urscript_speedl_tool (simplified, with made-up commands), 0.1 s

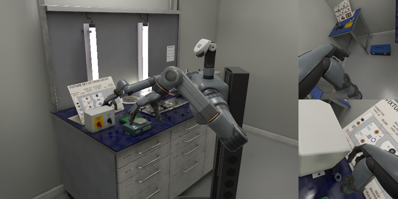R -292 657 1700, 1 100 -2, -100 1 6, 22, tips 17 19 107, 26 73 109, 6 44 75, -13 40 67. L -13 406 948, 0 100 0, 100 0 -1, 96, tips 17 13 122, 29 -106 123, 6 -107 125, -18 -107 121. Base. Camera 733, 0 32 95, 100 0 0

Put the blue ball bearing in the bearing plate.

right: speedl(in_tool([0.002, 0.001, 0.123, 0.00, 0.00, 0.00]), a=5)
right: rq_move(196)
right: set_thumb([0.000, 0.000, 0.000])
right: set_index([0.000, 0.000, 0.000])
right: set_middle([0.000, 0.000, 0.000])
right: set_ring([0.000, 0.000, 0.000])
left: speedl(in_tool([0.000, 0.000, 0.000, 0.00, 0.00, 0.00]), a=5)
left: rq_move(0)
left: set_thumb([0.000, 0.000, 0.000])
left: set_index([0.000, 0.000, 0.000])
left: set_middle([0.000, 0.000, 0.000])
left: set_ring([0.000, 0.000, 0.000])
set_base([0.000, 0.000, 0.00])
